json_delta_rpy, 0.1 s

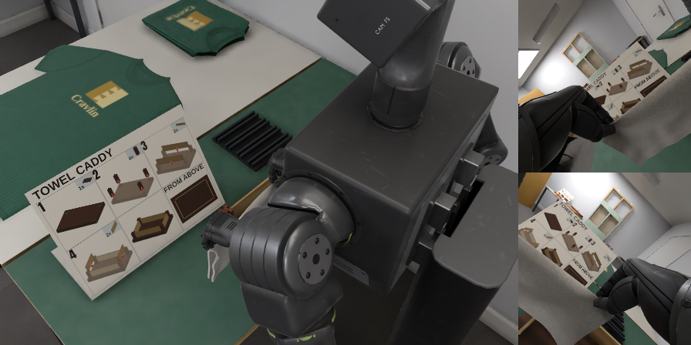R 324 -120 250, 38 0 -92, 92 1 38, 1, tips 12 26 105, 15 39 104, 3 39 106, -11 38 102, -24 40 91. L 321 71 247, 39 0 -92, -92 -1 -39, 0, tips 12 -27 105, 16 -40 105, 3 -40 106, -11 -38 102, -24 -40 92. Base. Camera -107 504 1106, 40 -54 -74, -80 -61 0

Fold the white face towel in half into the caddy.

{"right": {"position": {"x": -0.2, "y": -1.9, "z": -0.2}, "grip": 0.00}, "left": {"position": {"x": -0.2, "y": -1.9, "z": 0.2}}, "base": {"forward": -5.8, "left": -21.9, "turn_left": -1.2}}
